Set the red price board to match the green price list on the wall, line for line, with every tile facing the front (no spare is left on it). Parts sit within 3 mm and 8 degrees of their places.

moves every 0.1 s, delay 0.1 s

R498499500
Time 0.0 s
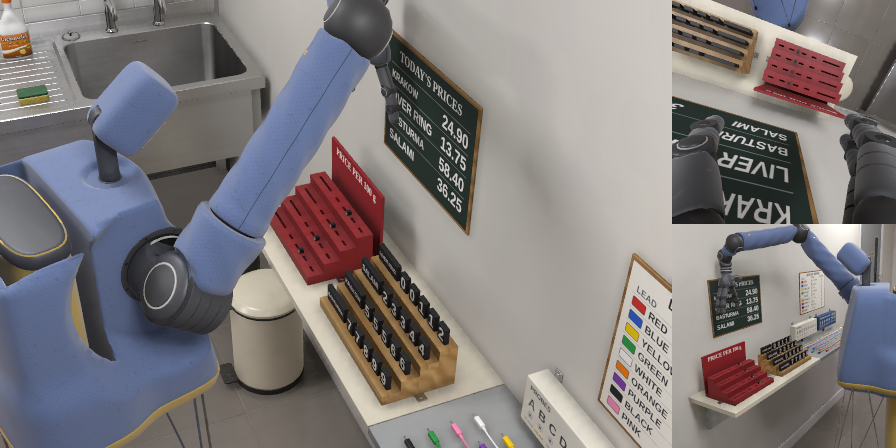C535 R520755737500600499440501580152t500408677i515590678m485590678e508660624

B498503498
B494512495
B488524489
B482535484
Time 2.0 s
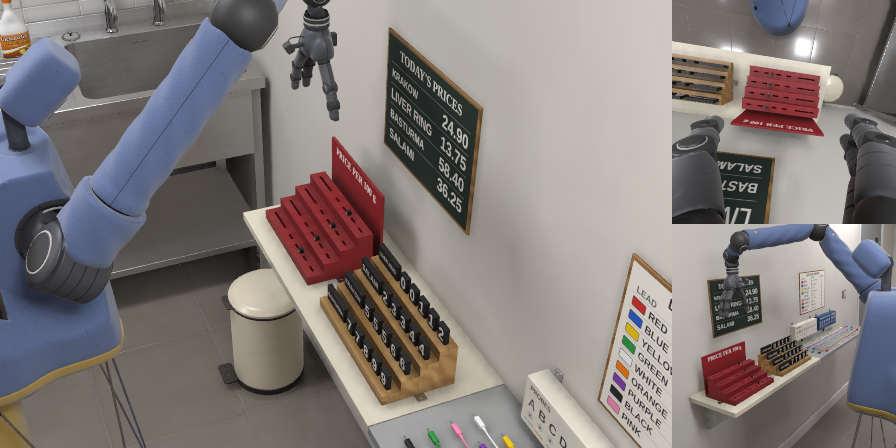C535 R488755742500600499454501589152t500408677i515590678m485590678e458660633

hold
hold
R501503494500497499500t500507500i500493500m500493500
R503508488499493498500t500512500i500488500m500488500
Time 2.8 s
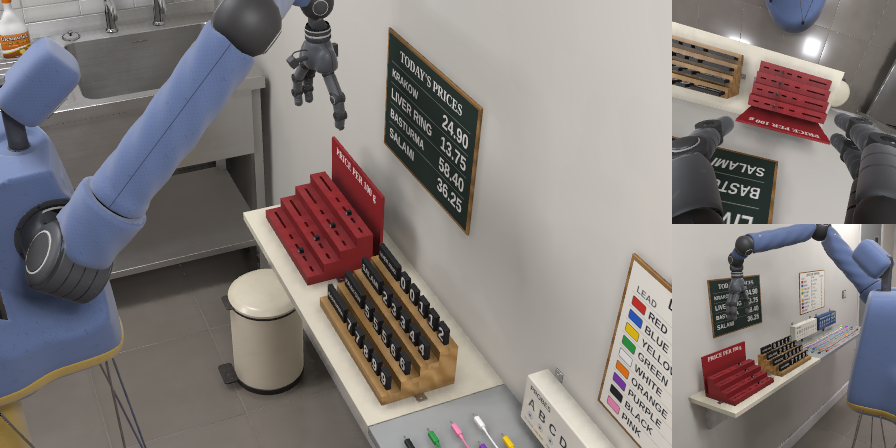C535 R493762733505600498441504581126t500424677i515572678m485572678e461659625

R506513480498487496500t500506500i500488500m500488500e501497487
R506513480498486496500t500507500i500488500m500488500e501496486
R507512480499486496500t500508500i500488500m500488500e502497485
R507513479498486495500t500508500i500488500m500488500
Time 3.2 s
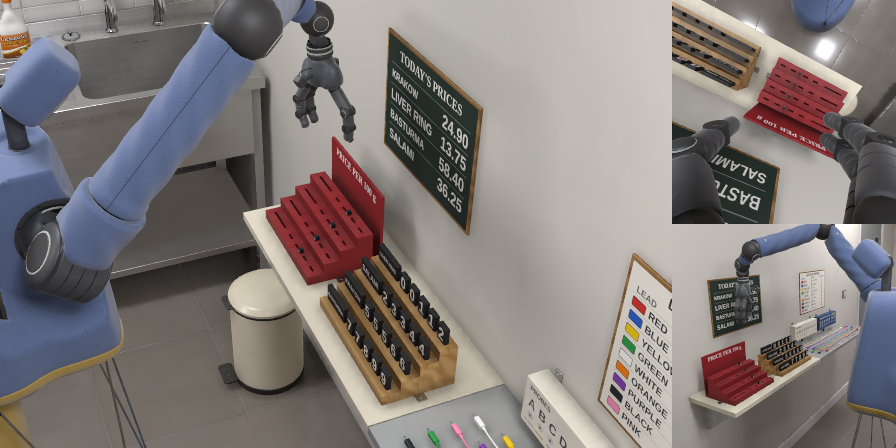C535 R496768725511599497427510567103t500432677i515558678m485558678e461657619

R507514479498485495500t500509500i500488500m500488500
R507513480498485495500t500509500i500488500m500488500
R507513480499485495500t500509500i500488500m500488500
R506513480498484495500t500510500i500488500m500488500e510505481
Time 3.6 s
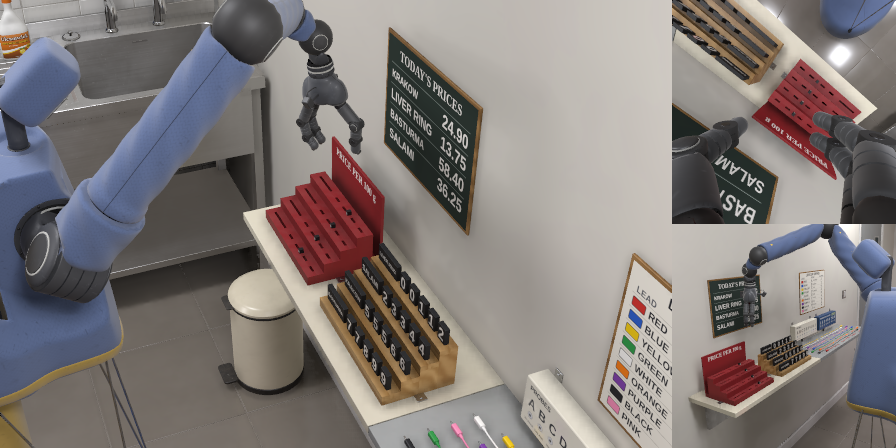C535 R500774716518598498414517549078t500443677i515544678m485544678e462656612

R507513479498484495500t500510500i500488500m500488500e516511479
R507514480498484495500t500512500i500488500m500488500e514510479
R507514480498484495500t500512500i500488500m500488500e510506480
R506513480498484495500t500512500i500489500m500489500e513509478
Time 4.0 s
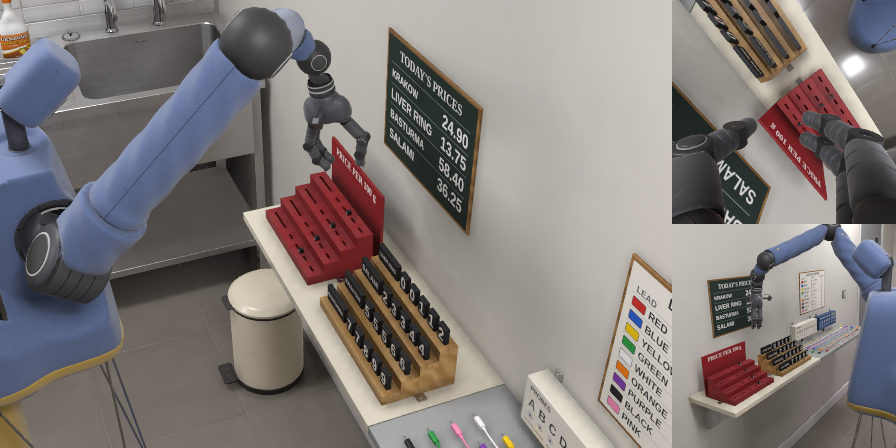C535 R504780707525597500407524527050t500457677i515529678m485529678e467659603

R506513479498484495500t500512500i500495500m500495500e519515475
R507514479498484495500t500512500i500496500m500496500e517514474
R508514479498485495500t500512500e512510476
R507514480498485495500t500503499i500496499m500496499e515514475
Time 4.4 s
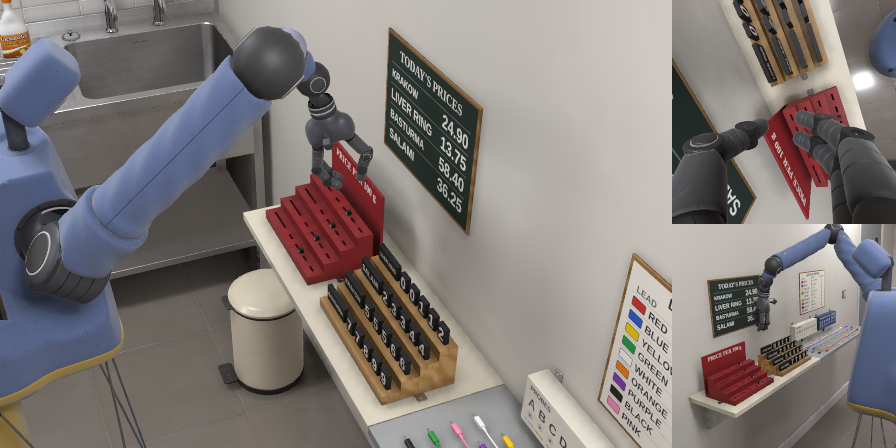C535 R508787698531595504405531504029t500472677i515523678m485523678e472664592

R506514480498486496500t500510496i500490497m500490497e520521472
R507515480498486496500t500503499i500498499m500498499e517520472
R508515481499487496500t500511497i500494498m500494498e513517474
R507515481499488496500t500498502i500505502m500505502e516521473
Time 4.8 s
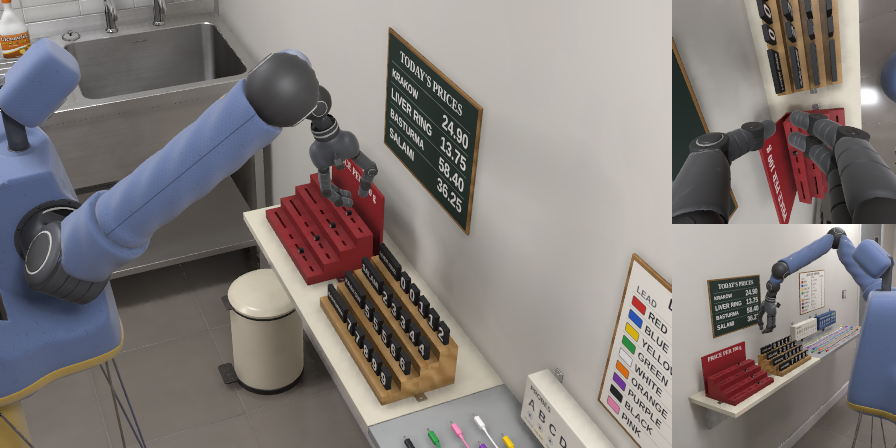C535 R512793689535593509408536484016t500479675i515517676m485517676e478671581

R506515481499489496500t500500501i500501501m500501501e520528471
R507517481499490496500t500496503i500505502m500505502e517526473
R508518482499491497500t500498501e512522476
R507518484499492498500e514526476
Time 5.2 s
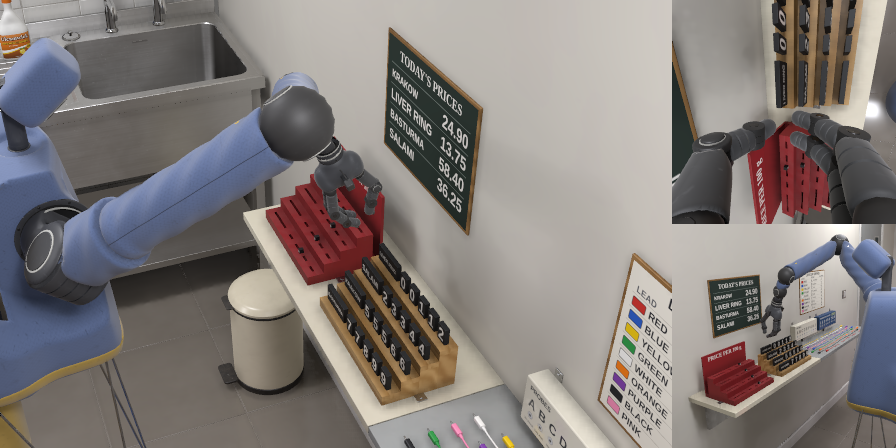C535 R516801682538592513414540469021t500477677i515520678m485520678e484680570

R506519485499494498500e518533477
R507520485e516529480
R507521486
R506521489
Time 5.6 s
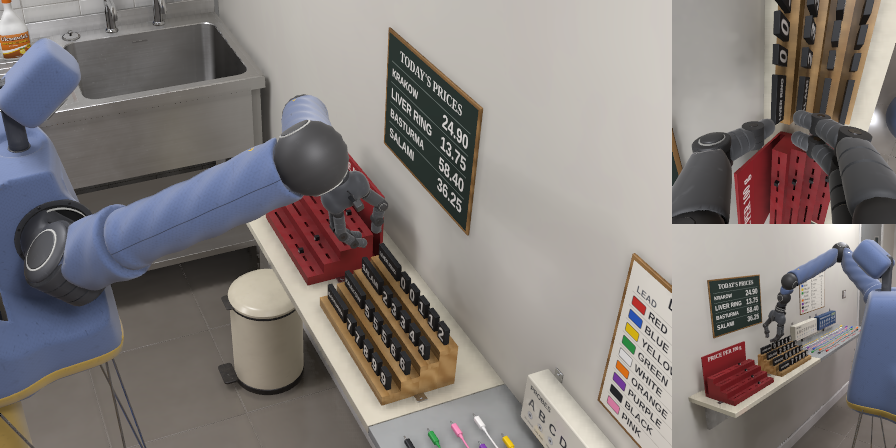C535 R519810675538591515416541464022t500477676i515521678m485521678e490690562

R505522491e513527489
R504523493e517534489
R504522495e514529493
R503519498
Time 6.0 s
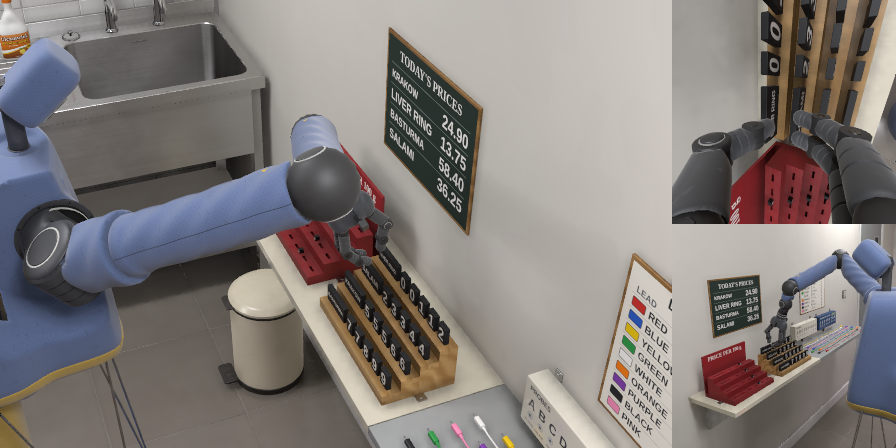C535 R522820672538591515416541464022t500477676i515521678m485521678e496701559

R500510500
R498502501
hold
hold
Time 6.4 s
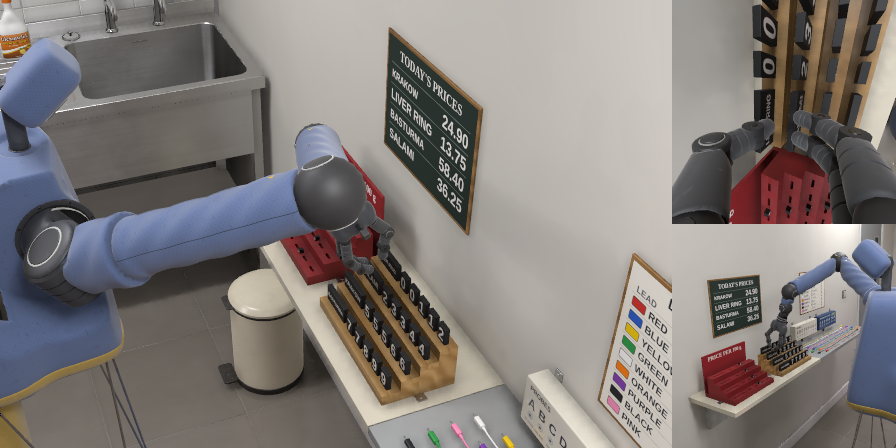C535 R522823672539591515416541464022t500477676i515521678m485521678e497703559

hold
hold
R498498501
R497497501
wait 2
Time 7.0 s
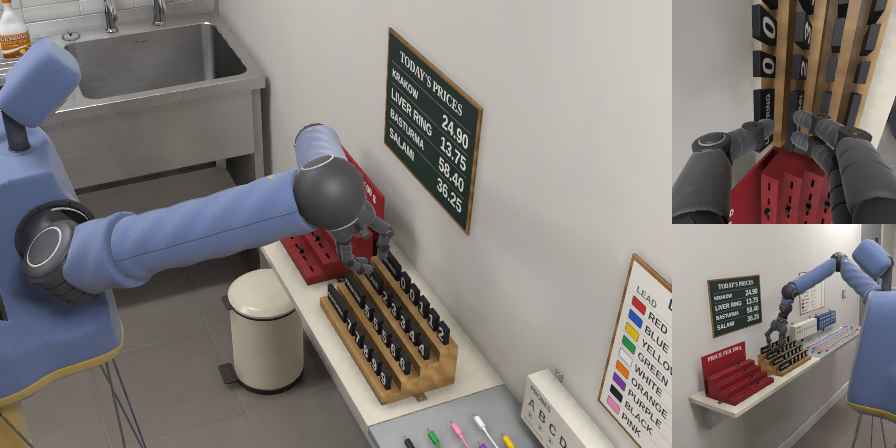C535 R522822672538591515416541464022t500477676i515521678m485521678e496703560

hold
R499504502500499500500
R498511504
R498517503
R499518502
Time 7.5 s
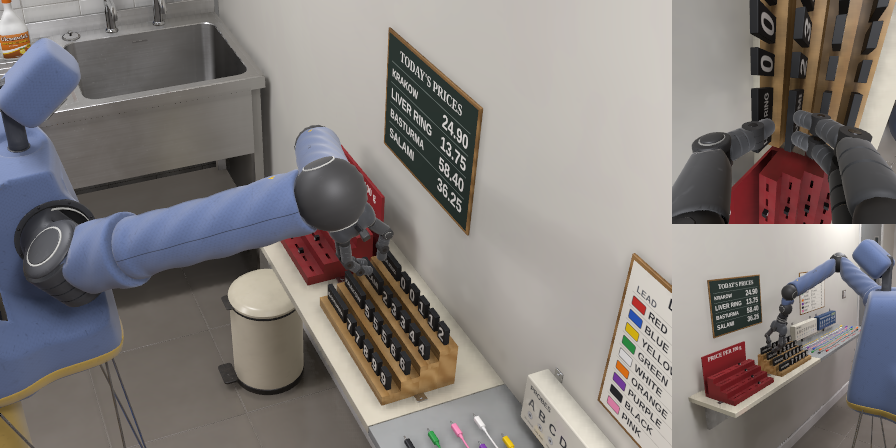C535 R522826673538591515416541464022t500477676i515521678m485521678e498705561

R499516501
R498512501
R498505501
R498501500
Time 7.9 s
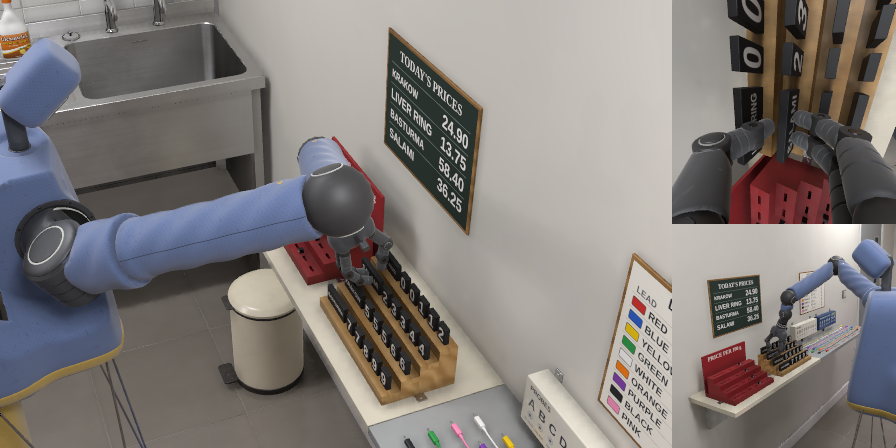C535 R522832673538591515416541464022t500477676i515521678m485521678e500709562

hold
hold
Rt500504500i500495500m500495500
Rt500505500
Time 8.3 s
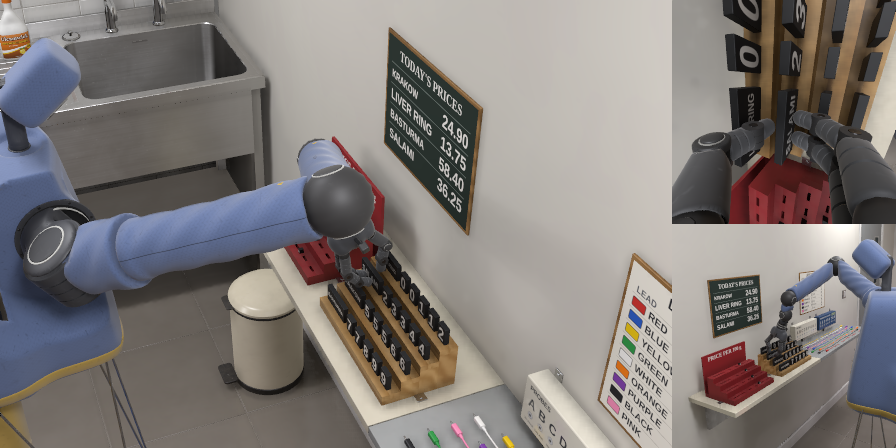C535 R522833673538591515416541464021t500477676i515521678m485521678e500709562

Ri500494500m500494500
Rt500505500i500494500m500494500
Rt500501500i500499500m500498500
Rt500506498i500496498m500496498
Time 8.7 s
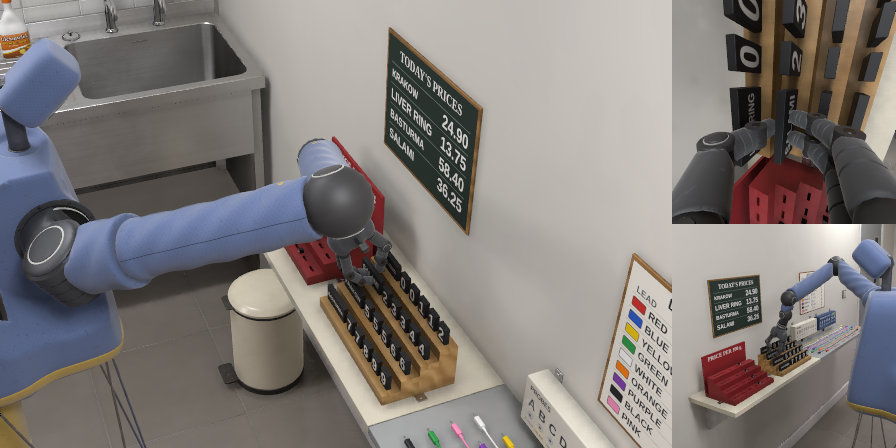C535 R522832673538591515416541464014t500480677i515516679m485516679e500709562

Rt500512495i500492496m500492496
Rt500516493i500489495m500489495
R499498501
R499493501i500489496m500489496
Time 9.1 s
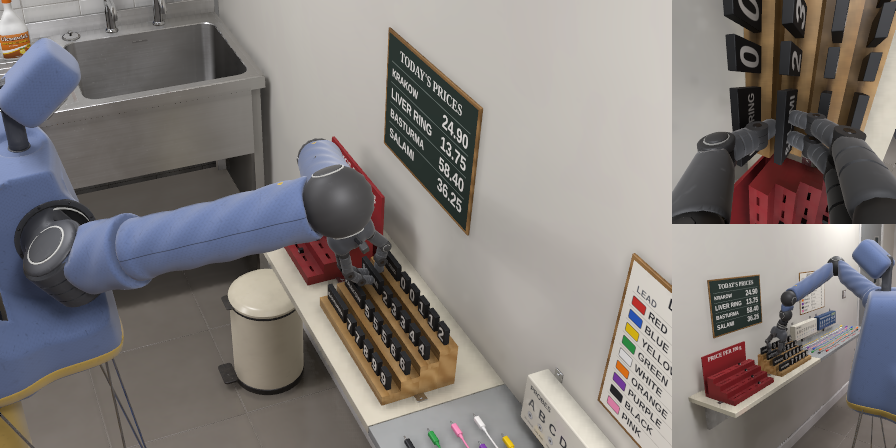C535 R522832673538591515416541464010t500482676i515515678m485515678e500709562

R498486501e496493496
R498476501t500513495e493488494
R497468503e491485494
R490462510e491481502
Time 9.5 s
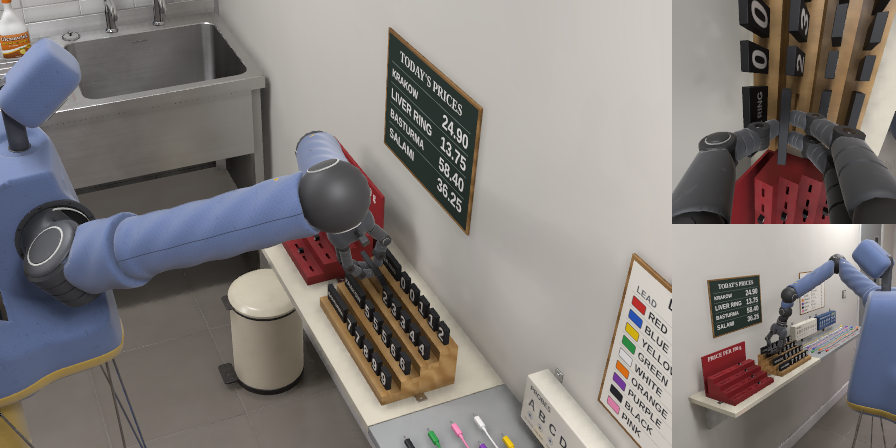C535 R521824673538591515416541464007t500485675i515514678m485514678e497704561

R483461520e491477514
R475473533499500501500e496480532
R470489542499500502500e500486547
R469500547498500503500e503492553
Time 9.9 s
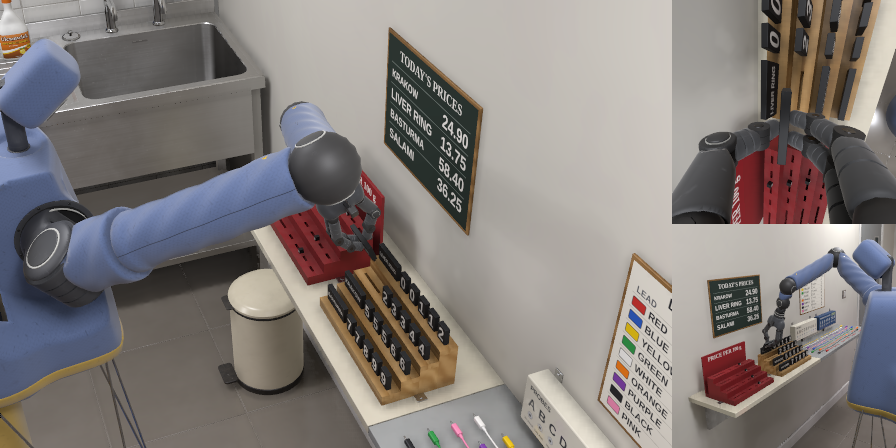C535 R512814685537592515416540464007t500485675i515514678m485514678e495694574

R469505547498500505500e503497555
R469506546498500506500e503501553
R469506545498500506500e501502552
R468507545498500506500e500505552
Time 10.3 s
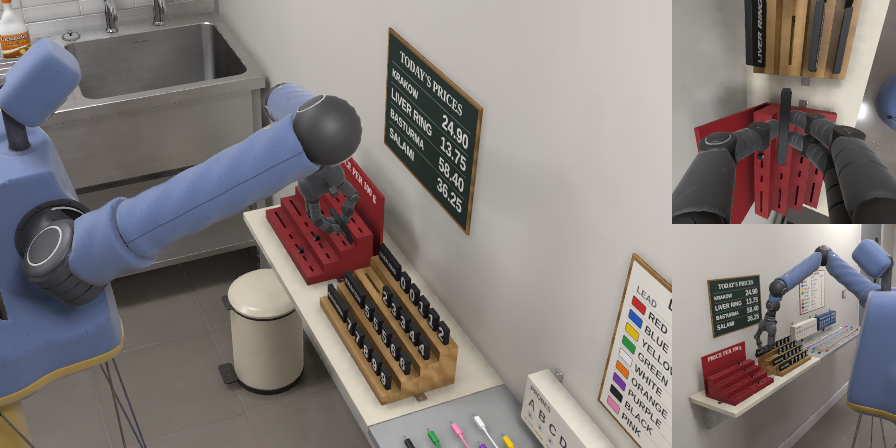C535 R499817705530595511413532463007t500485675i515514678m485514678e495693598

R468506546497500507500e499507551
R468506547497500507500e498509550
R469507546497500507500e496510549
R469506546498500507500e494511548
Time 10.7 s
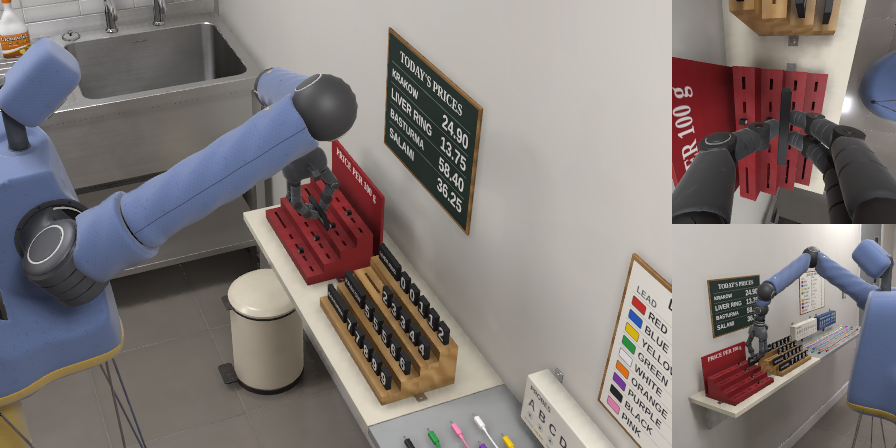C535 R486820724520598506410521462007t500485675i515514678m485514678e493695620

R469506546498500507500e493512548
R469506546498500506500e491513548
R468508546498500506500t500510496i500489495m500489495e490515548
R469512544498500505500e489518547
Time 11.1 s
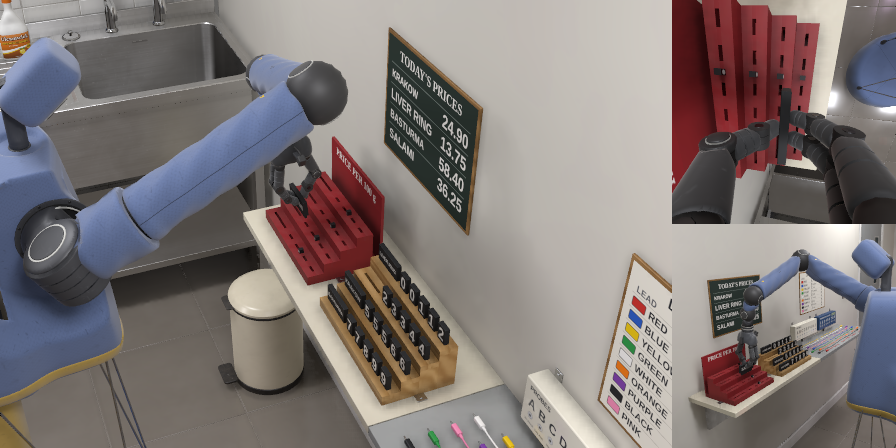C535 R473824743511599502409511461007t500485675i515514678m485514678e488699642

R472518541499500504500e490520544
R478526532
R485531521
R492528509
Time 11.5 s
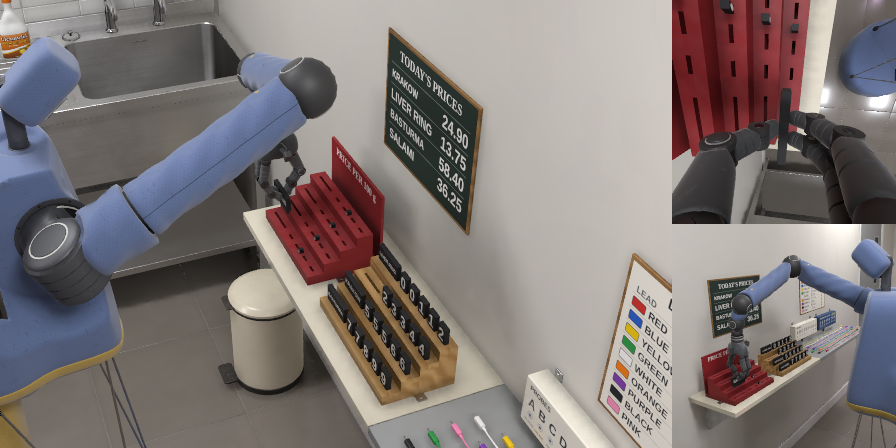C535 R464835757507600501408507461007t500485675i515514677m485514677e485708657

R497519502
R499508499
hold
hold
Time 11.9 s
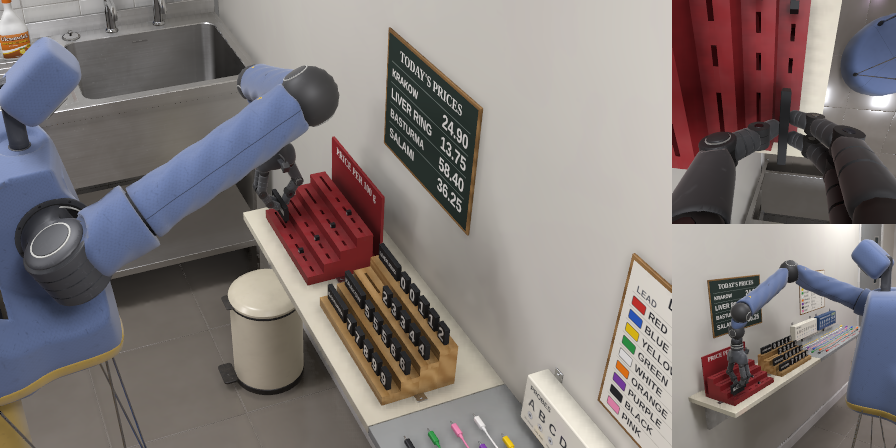C535 R463840757507600501408507461007t500485675i515514677m485514677e486712659

R498499501
hold
hold
R499500500499500502500
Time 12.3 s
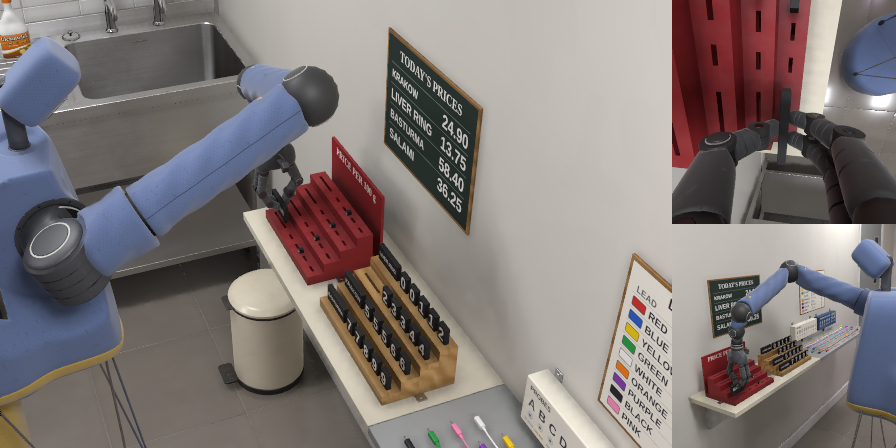C535 R463840758507600502408507461007t500485675i515514677m485514677e486712659

R499501500498500504500
R499504500
R499505500
R499505500
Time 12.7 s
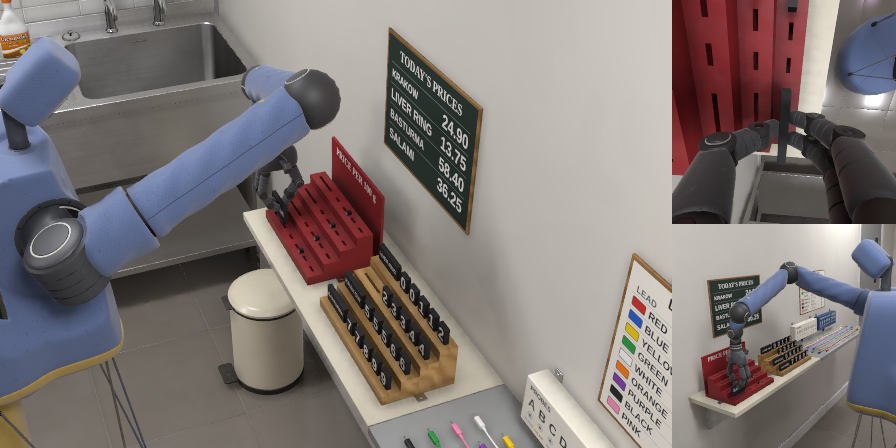C535 R463842757504600500408503461007t500485675i515514677m485514677e487714659

R499504500
R498505500
R498505501
hold
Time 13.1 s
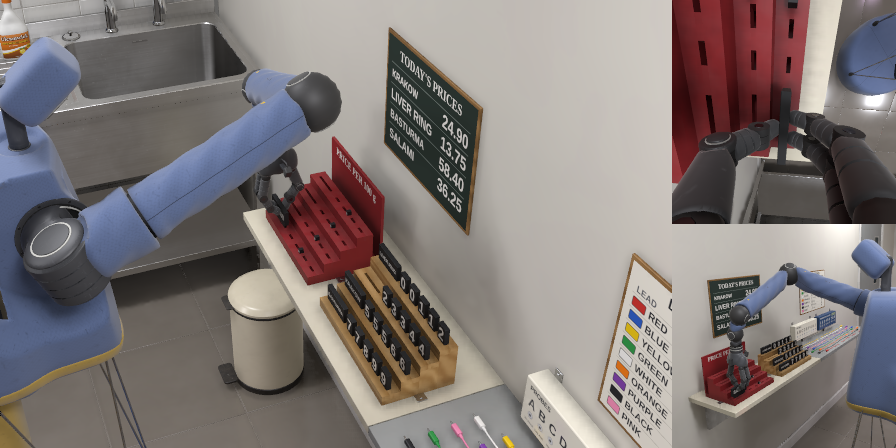C535 R463844757504600500408503461007t500485675i515514677m485514677e487715660

R499500500
hold
hold
R498501500503500493500t500508497i500490496
